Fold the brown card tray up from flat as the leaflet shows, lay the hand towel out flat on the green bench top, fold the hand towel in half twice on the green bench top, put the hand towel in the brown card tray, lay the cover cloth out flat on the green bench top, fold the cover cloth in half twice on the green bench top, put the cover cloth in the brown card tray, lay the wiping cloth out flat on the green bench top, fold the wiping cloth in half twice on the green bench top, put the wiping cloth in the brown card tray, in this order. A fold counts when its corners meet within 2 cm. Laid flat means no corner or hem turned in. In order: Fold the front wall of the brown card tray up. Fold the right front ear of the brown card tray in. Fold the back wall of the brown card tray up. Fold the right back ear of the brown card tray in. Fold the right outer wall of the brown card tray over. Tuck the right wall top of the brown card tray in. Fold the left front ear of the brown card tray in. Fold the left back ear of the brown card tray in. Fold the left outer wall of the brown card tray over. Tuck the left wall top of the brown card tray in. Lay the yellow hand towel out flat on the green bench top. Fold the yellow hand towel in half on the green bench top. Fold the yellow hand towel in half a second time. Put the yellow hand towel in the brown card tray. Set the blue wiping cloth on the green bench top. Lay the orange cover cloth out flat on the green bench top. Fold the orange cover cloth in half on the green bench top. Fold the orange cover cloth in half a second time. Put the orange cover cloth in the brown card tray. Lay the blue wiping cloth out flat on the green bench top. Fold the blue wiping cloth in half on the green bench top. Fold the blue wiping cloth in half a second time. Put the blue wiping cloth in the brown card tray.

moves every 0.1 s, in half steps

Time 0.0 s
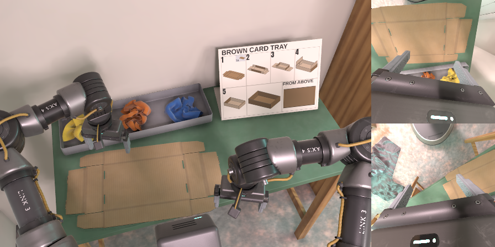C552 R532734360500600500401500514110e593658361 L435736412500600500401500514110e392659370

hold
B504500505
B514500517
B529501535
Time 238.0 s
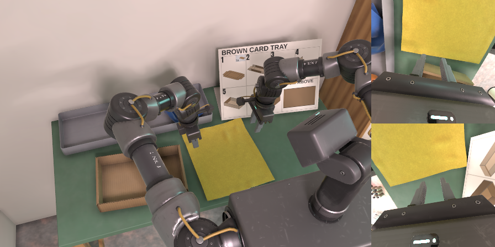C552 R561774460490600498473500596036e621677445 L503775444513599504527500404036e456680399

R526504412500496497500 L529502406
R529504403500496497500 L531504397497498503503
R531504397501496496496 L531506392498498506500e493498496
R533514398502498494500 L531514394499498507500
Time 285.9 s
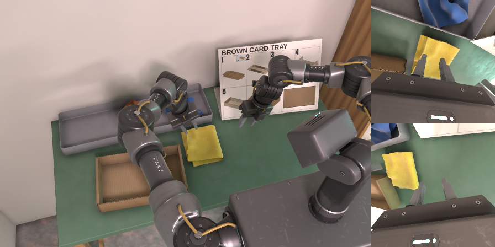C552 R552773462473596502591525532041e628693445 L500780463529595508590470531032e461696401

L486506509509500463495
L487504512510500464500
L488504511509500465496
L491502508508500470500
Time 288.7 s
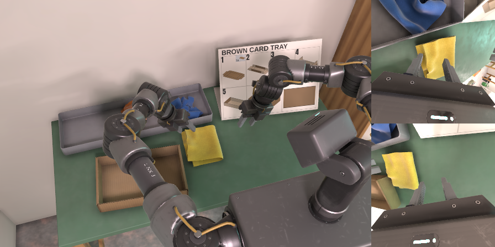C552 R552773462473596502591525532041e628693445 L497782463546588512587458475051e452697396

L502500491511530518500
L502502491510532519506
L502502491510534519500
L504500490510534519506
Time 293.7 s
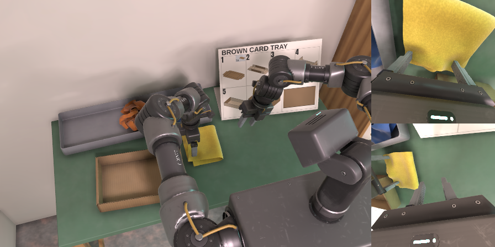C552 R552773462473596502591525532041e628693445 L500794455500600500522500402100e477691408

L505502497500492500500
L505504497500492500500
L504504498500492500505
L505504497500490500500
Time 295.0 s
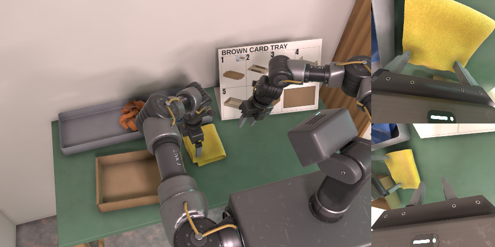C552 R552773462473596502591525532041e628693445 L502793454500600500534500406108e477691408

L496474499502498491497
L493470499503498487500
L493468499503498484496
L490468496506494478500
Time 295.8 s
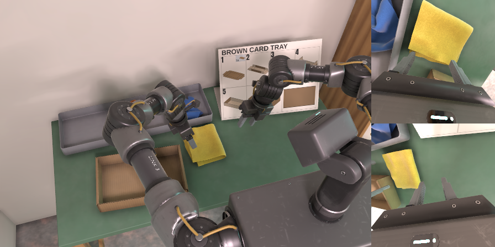C552 R552773462473596502591525532041e628693445 L498781454529595507541495409085e453688397

L485486495503488469495
L488490495502490473500
L491494498501492477500
L496498499502494486500
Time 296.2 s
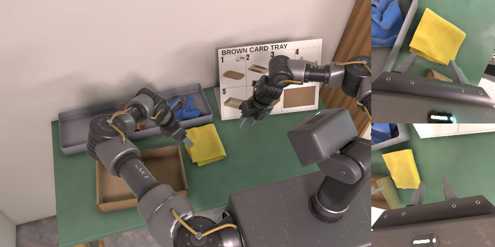C552 R552773462473596502591525532041e628693445 L495779453546588512546488412080e443692390

hold
hold
hold
hold
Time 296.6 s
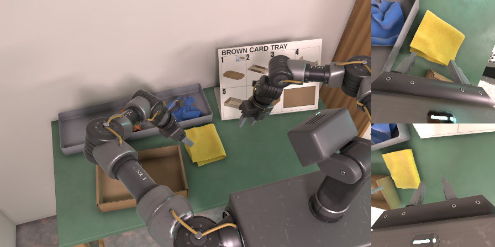C552 R552773462473596502591525532041e628693445 L495779453548587513547487413080e442693389

B500500495
B500500481
B500500462
R507500501 L507500501 B500500447
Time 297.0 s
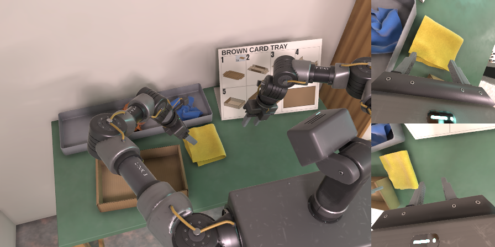C552 R558773463473596503593525527041e634693442 L501779456549587511543487410080e446693395

R509500502499500502500 B500500441
B500500445
B500500458
B500500479
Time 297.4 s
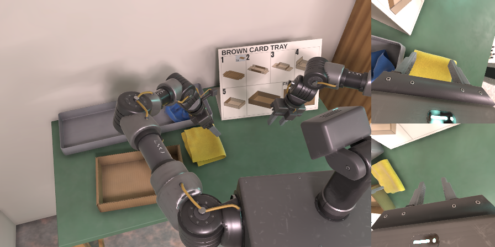C552 R581773463473596507596526514041e653693431 L523779465549587504530487405080e459693413

L493500499
R493500499 L493500499
hold
hold
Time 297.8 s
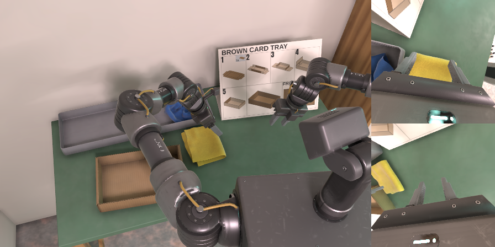C552 R582773463473596507596526512041e654693431 L525779466550587503528487405080e460693414

hold
hold
hold
L497500500
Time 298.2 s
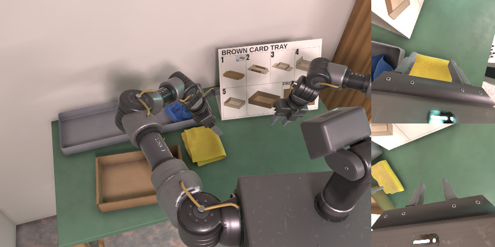C552 R583773463473596507596526512041e654693431 L525779466550587503528487405080e460693414

hold
hold
R514490491499490507500 L501500498497496503503
R524478478498482511500 L500500497496492505500
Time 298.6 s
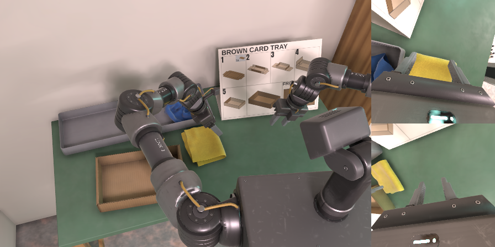C552 R583773463473596507596526513041e655693430 L525779466550587503528487405080e460693414

R531470474498478514500 L500502497493490505500
R532468472498476517500 L503502497492488506497
R532470472498476517500 L501502498493486508500
R531472474498480514500 L500502497493486508493
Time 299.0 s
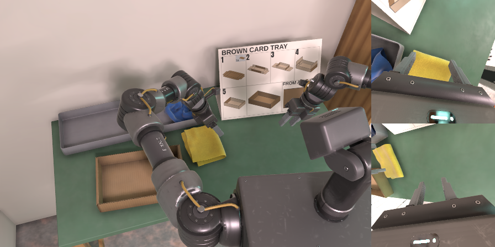C552 R590766457461592500588537529041e668692426 L525780465545589503537484409081e462692415

R520482483499486510500 L500502497491484508500
L500502497489482509500
L500504497491480511500
L500504494489480512496
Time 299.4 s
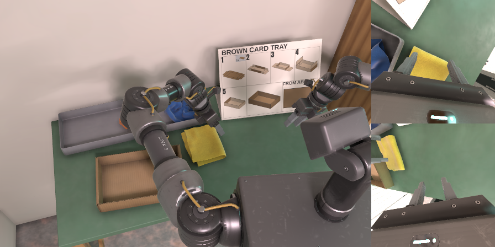C552 R592764455457590497585541534041e673691424 L525780465539592502549481415076e464692416

R500500500 L500504494489478512500
L500502494488476514500
L501504493490472515500
L501504493490470515496
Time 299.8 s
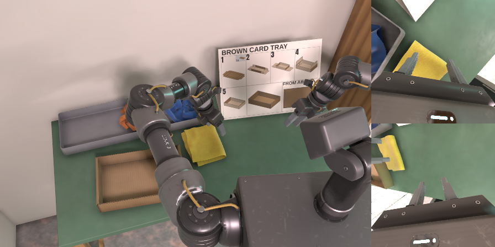C552 R592764455457590497585541534041e673691424 L525781463531595501565480426072e468691418

L501506493490470515500
L500506494490468518497
L501506493490466518500
L501506493491466519500
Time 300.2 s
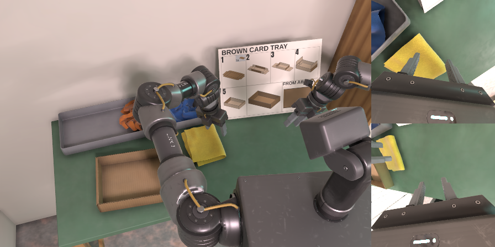C552 R592764455457590497585541534041e673691424 L525782462520598499582483445065e473691420

L501506493493466518500
L501504493494466519496
L500504494494466519500
L501504493496466517500
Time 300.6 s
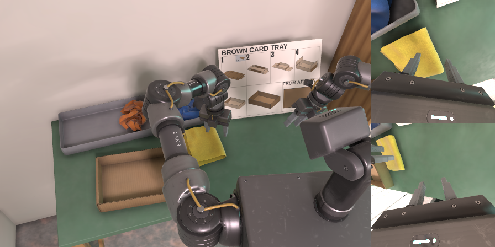C552 R592764455457590497585541534041e673691424 L525783461509600498593491464061e480692422

L501506493496468517500e539494507
L500506494498468517496e540484509
L500504494498470517500e543482508
L500504494500472516500e539486507
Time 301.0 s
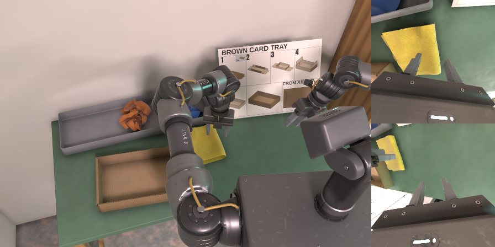C552 R592764455457590497585541534041e673691424 L525785460496600497599503489057e488690424

L500504494499474513500
L500504494499476513497e534492506
L500504494501478511500
L501502496502482513500
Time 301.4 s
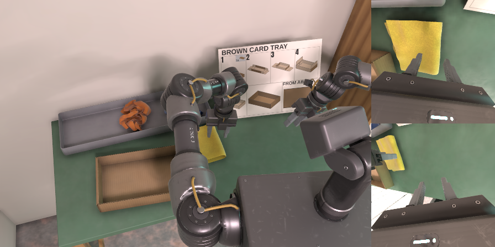C552 R592764455457590497585541534041e673691424 L525785459489599495599511504054e494688425

L500500497502482510500e524496503
L500500497502484510500
L500502497501486508500
L500504494501486508497e521502500
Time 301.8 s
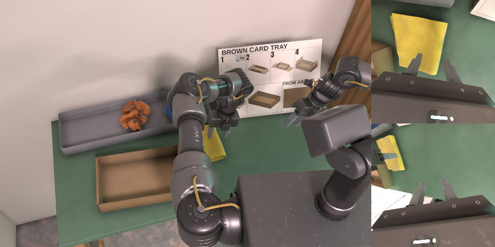C552 R592764455457590497585541534041e673691424 L525786458482598494597519517054e499688425

L500502497502486507507
L501500498502490507500
L500500500502494504500
hold
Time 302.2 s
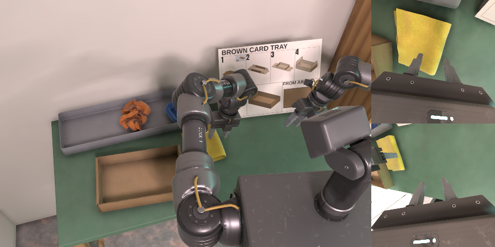C552 R592764455457590497585541534041e673691424 L525786458478597494594523525051e502688426

hold
hold
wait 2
L498506499
L498512499
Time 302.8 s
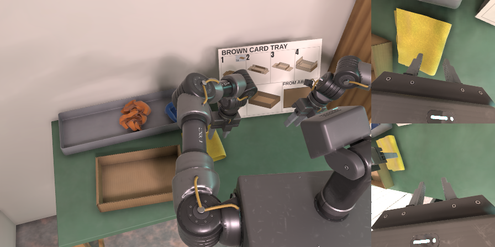C552 R592764455457590497585541534041e673691424 L525786458478597494594523525051e502689426

L497522497
L497528500
L497532500
L498532499
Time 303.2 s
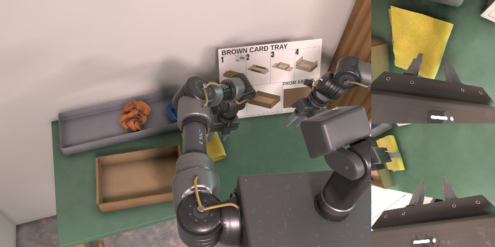C552 R592764455457590497585541534041e673691424 L525792458478597494594523525051e503693425

L498526499
L498518499
L500508500
L500504500500500500496
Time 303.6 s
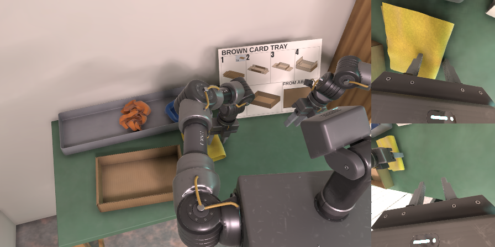C552 R592764455457590497585541534041e673691424 L524796457478597494594523525051e504695425

L497502500
L496500499499500504491
L494500498498500506500
L494500498498500506494
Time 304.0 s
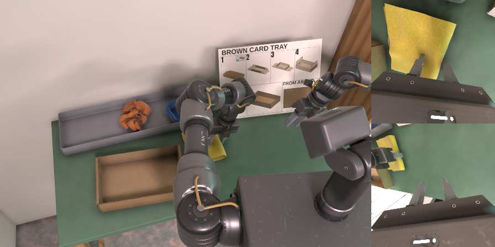C552 R592764455457590497585541534041e673691424 L524795457476597493593525525042e505696425

L493502496499500507500
L494502498499500507495
L493502499498500509500
L493500499496500510495
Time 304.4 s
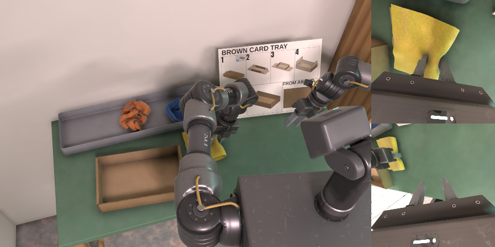C552 R592764455457590497585541534041e673691424 L523795457472596493592529525032e508696425

L493500499496500510500
L494502498497500513494
L491502498497500516500
L491502498497500516495
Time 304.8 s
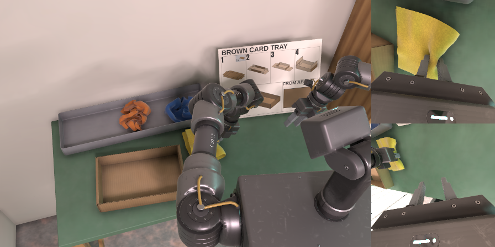C552 R592764455457590497585541534041e673691424 L521795457464593490589538524022e516698424

L491500498495500515500
L494500498497500513491
L494500498498500509500
hold
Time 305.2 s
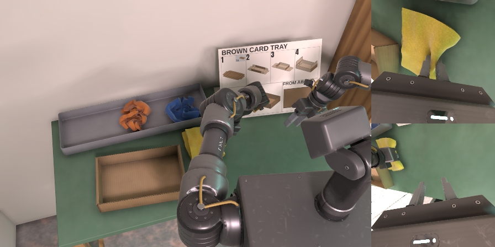C552 R592764455457590497585541534041e673691424 L520795456455588488585547523014e523701423

hold
L497502500500500500495
hold
L498502499500500500490
hold
